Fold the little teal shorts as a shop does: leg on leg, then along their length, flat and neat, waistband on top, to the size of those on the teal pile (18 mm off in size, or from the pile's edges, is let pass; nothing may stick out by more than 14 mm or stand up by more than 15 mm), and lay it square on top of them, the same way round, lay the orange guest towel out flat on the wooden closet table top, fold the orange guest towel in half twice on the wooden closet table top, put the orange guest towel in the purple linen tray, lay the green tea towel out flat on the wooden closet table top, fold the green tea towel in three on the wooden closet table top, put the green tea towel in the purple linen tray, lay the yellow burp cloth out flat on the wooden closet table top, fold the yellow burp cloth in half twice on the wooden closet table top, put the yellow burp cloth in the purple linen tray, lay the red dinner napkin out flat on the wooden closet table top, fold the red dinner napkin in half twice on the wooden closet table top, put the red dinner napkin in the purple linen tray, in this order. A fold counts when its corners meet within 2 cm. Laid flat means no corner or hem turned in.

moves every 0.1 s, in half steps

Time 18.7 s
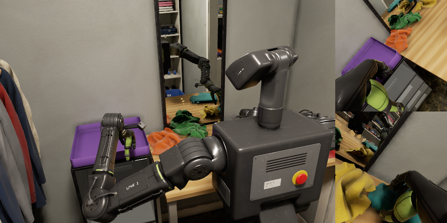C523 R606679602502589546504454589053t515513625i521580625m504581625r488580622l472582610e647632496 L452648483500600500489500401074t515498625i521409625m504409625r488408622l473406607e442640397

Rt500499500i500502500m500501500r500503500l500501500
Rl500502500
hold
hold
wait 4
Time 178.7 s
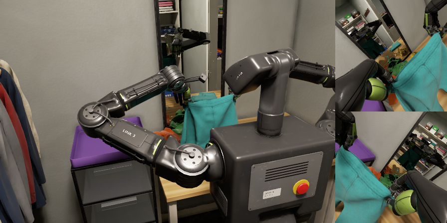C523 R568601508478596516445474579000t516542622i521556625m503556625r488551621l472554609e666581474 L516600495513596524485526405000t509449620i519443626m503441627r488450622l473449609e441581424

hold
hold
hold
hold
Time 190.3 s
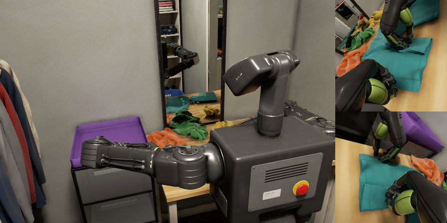C523 R528692503499600500411499545001t515538624i521553625m504555625r488550621l472552610e622617495 L494692496501600501447501415007t515464624i521442625m504443625r488442622l473440610e437610423

R504506499 L498502497i500505499
R504500499 L496496498
R504492499 L499486498
R507484500 L506474501
R506476498r500499500l500499500 L512468503i500502499
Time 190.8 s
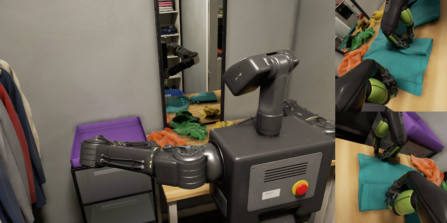C523 R528690503500600500411500545002t515538624i521555625m504555625r488550621l472552610e622615495 L493689496500600500447500415005t515464624i521446625m504443625r488442622l473440610e436609423

R508480497 L520476503i500498500
R509488499t500499500i500502500m500503500r500506500l500505500 L526486506i500496501
R512496496r500509500l500508500 L536494508
R514500492i500502500r500507500l500508500 L543498508
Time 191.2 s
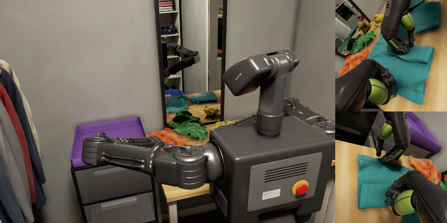C523 R530688503500600500411499546004t515537624i521556625m504557625r488554621l472556609e624614495 L498686498500600500447500415006t515464624i521443625m504443625r488442622l473440610e438608426

R517502490m500501501 L546502506
R516502491r500501500 L544500505
R511504492 L531502502
R507504492 L522506499
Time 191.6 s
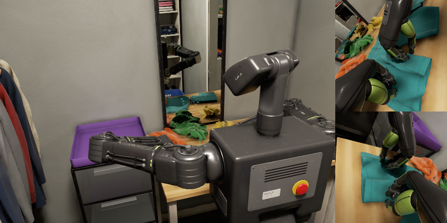C523 R533689502499600500411499545006t515537624i521557625m504558626r488558621l472560610e627615494 L507687499500600500447500415007t515464624i521443625m504443625r488442622l473440610e441611431

R505508496 L513512501
R503514498 L510516500
R503516498 L507520500
R502514496 L506518498
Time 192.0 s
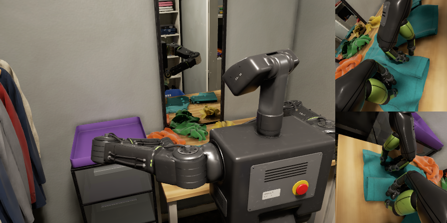C523 R533692501500600500411500545006t515537624i521557625m504558626r488558621l472560610e627617494 L509691499500600500447500415007t515464624i521443625m504443625r488442622l473440610e442613433

R502508496 L504510499
R504508495 L502504499
hold
Li500499500
Lt501499500
hold
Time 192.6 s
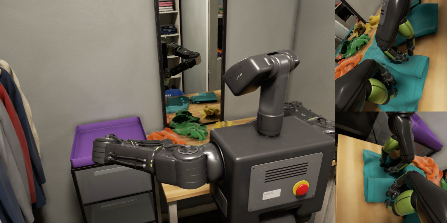C523 R533692501499600501411499545005t515537624i521556625m504557625r488558621l472560610e627617494 L509692499500600500447500415006t515464624i521443625m504443625r488442622l473440610e442614433

Ri500502501
Li500499501
hold
Lt501499500i501498501
Rm500502500
hold
Ri501503501 Li500498500
Rm500501501
hold
Lm499499501
hold
Ri500504501 Lt501499500i500498501
hold
Lm500499500
hold
L500504497
L498504497
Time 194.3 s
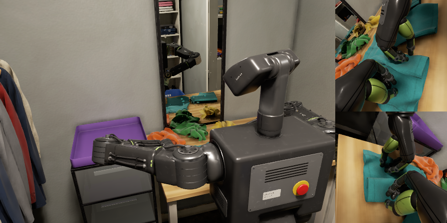C523 R533692501499600501411499545006t515537624i521557625m504558625r488558621l472560610e627617494 L509692499500600501447501415006t515463625i521443626m503442625r488442622l473440610e442614433

Ri501504501m500500501 L495504496m501499500
L492504496
L489504495i500499500
L484504495t499501500e496492495
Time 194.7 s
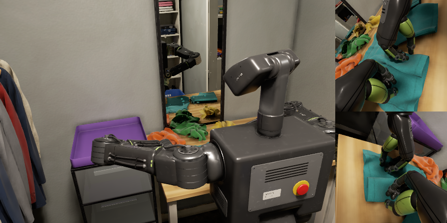C523 R533692501499600501411498545005t515537624i521557625m504557625r488558621l472560610e627617494 L508692499501600501447501415006t516462624i521441626m504441625r488442622l473440610e442614432

L481504494
L481504494i500501500m500501501
L480504493t499502500i499502499m500501500
L477504492
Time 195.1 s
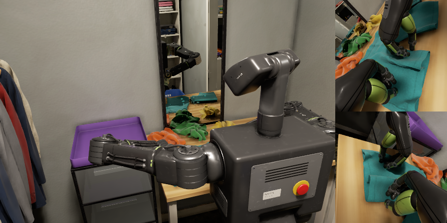C523 R533692501499600501411498545006t515537624i521557625m504557625r488558621l472560610e627617494 L504692498501600501447501415006t515463624i521442625m504442625r488442622l473440610e440612430

L477504492m499501500
L477504492t499502500i500501500
L474504492
Ri500504501 L474504492
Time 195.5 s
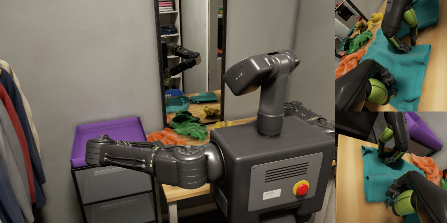C523 R533692501499600501411498545005t515537624i521557625m504557625r488558621l472560610e627617494 L500692497501600501447501415006t515464624i521443625m504443625r488442622l473440610e439612427

Rm500501500 L474504492t499502501
L478504494
L484504495
Ri500503502 L489504495i501501500
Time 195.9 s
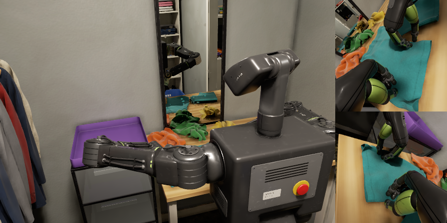C523 R533692501499600501411499545006t515537624i521558625m504558625r488558621l472560610e627617494 L496692496501600501447501415006t515464624i521443625m504443626r488442622l473440610e438611425

hold
Lm501501499
hold
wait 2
R505500496 L498496497i499500500
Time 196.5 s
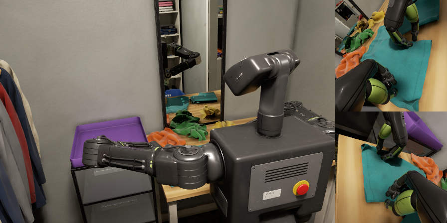C523 R533692501499600501411499545006t515537624i521557626m504558625r488558621l472560610e627617494 L496692496500600501447501415005t515464624i522443625m505443625r488442622l473440610e437611425

R505490496i501505501 L498490497
R503478498 L499478498
R502464499i500501499m500499500 L502470499t500499500m499499501
R502464499i500497499e500470503 L504466499
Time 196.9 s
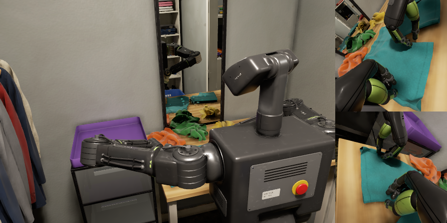C523 R533687501499600500411499545007t515537624i521561626m504558625r488558621l472560610e628615494 L495688496500600500447500415007t515465625i521443625m504443625r488442622l473440610e437609423

R503468498t500498500i500498499m500501500r500501500l500501500 L506468498t501500500i500498500m500498500r500499500l500499500
R503476498500506500500 L507470500
R506484501500512500500t500495500i500503500m500505500r500505500l500504500 L510472500500502500500t500504500i500495500m500496500r500496500l500496500
R516490498500520500500r500504500 L516472501500504500500r500496500
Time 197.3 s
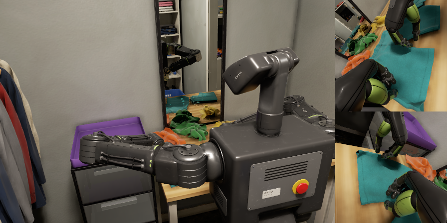C523 R534683501500600500414499551012t515533624i521560626m504561625r488561621l472563610e628611494 L497681496500600500446501416012t515466625i521440625m504440625r488440622l473437610e436606423

R532492496500528500500t500494500i500505500m500505500r500506500l500506500 L521474502500504500500t500505500i500495500m500495500r500495500l500495500
R550492493500534500500i500504500m500504500r500504500 L530472503500504500500t500504500i500496500m500496500r500495500l500496500
R561492492500534500500t500495500i500505500m500505500r500505500l500505500 L537472503500504500500t500505500i500496500m500495500r500495500l500495500
R575492490500534500500t500495500i500505500m500505500r500505500l500505500e552502487 L542472507500504500500t500505500i500495500m500495500r500495500l500495500e514484529
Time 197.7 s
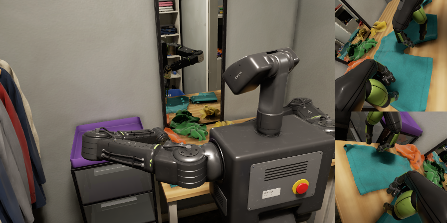C523 R545681500499600500429499570023t515528624i521566626m504566625r488567621l472569610e635614493 L503676497500600500443501417022t515472625i521435625m504434625r488434622l473432610e438604426

R586492489500534500500t500495500i500505500m500505500r500505500l500505500e561496482 L545474507500506500500t500505500i500496500m500496500r500496500l500496500
R597494486500534500500t500494500i500506500m500505500r500505500l500506500 L550476508500506500500t500506500i500495500m500495500r500495500l500495500
R600496484499532498500t500495500m500505500r500504500 L552478507i500496500m500496500r500496500l500496500
R587498486499526498500t500495500i500504500m500504500r500504500l500504500 L546482506500504500500t500504500i500496500m500496500r500496500l500496500
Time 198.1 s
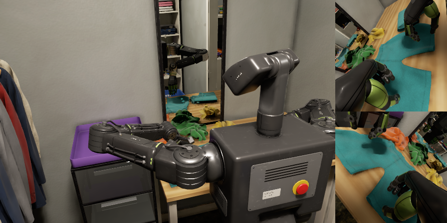C523 R565680497499600500448499585036t515521624i521572626m504573625r487573621l473575610e651614487 L513671499500600500441500420034t515478625i521429625m504429625r488428622l473426610e442602433

R565500490499518498500 L534486505
R535500494 L517492503
hold
R499498498502500499500
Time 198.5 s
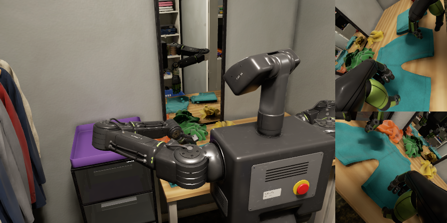C523 R571680496500600500453500588040t515519624i522574626m504574625r487575621l473577610e658614483 L517670500500600500440500420037t515479625i521427625m504427625r488426622l473425610e444601436

hold
R500498497500500500500
R502500499t500501501
R504506499500498500500
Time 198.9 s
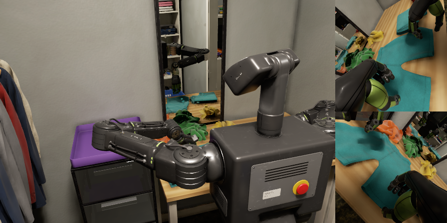C523 R571681497500600500453500588040t514519625i522574626m504574625r487575621l473577610e658614483 L517670500501600500440500420037t515479625i521427625m504427625r488426622l473425610e443601436

R510514500500496500500t501502500i499499500m500499500r500499500l500499500e508498494
R516522501500492500500t501501500
R517528503500490500500i500499500
R517530500500490500500m500499500r500499500
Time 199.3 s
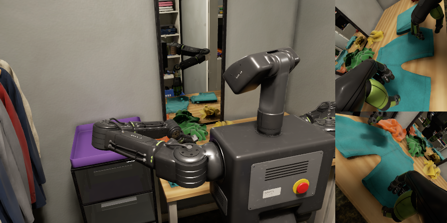C523 R574686497500600500448500585038t515520625i521573626m504573625r487574621l473576610e661615481 L517670500501600500440500420037t515479625i521427625m504427625r488426622l473425610e444601436

R513526501500490500500t500501500i500499500l500499500
R507522500500490500500
R504520499
R503516498
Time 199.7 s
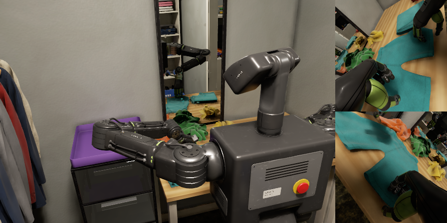C523 R576691497500600500443500582036t515521625i521572626m504573625r487573621l473575610e663617480 L517670500501600500440500420037t515479625i521427625m504427625r488426622l473425610e444601436

R500512497t500502500i500498500r500498500l500498500
R499508498500498500500m500498500
R500506497
hold
Rt500503499i500498499r500494500l500494500
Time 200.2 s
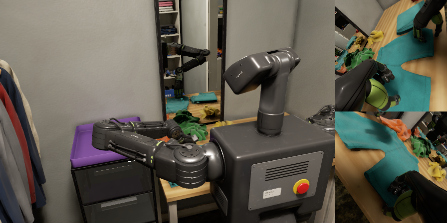C523 R576692498500600501443499582033t515523625i521570626m504571625r488571621l473573610e663618479 L517670500501600500440501420037t515479625i521427625m504427625r488426622l473425610e444601436

Rt500509498i500495499m500499500
Rt500503499i500498500r500495500
Rt500507499i500496500m500498500
Rt501511497i500493498m500497499r500499500l500499500
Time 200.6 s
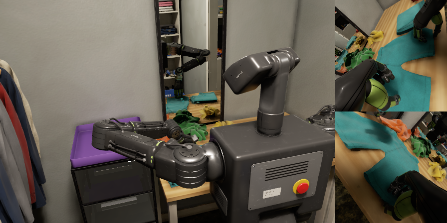C523 R576692498500600501443499582025t516529623i521568625m504569625r488565621l473568610e663618479 L517670500501600500440500420037t515479625i521427625m504427625r488426622l473425610e444601436

Rt501514496i500492498m500496499r500499500l500498500
Ri500492498m500496499r500498500
Rr500498500l500498500
Rt500503500i500496500r500498500l500498500
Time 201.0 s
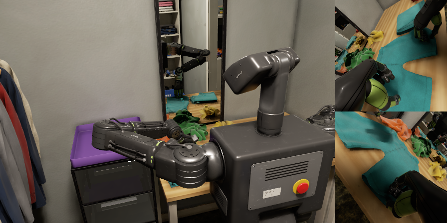C523 R576692498500600500443499582005t517542620i521561623m504564623r488563621l472565610e663618479 L517670500501600500440500420037t515479625i521427625m504427625r488426622l473425610e444601436

Ri500497500m500499501r500498500
Rt500502500i500496500m500498501r500498500l500498500
Rt500503499i500496499m500497500r500497500l500497500
Rt500503499i500495499m500497500r500497500
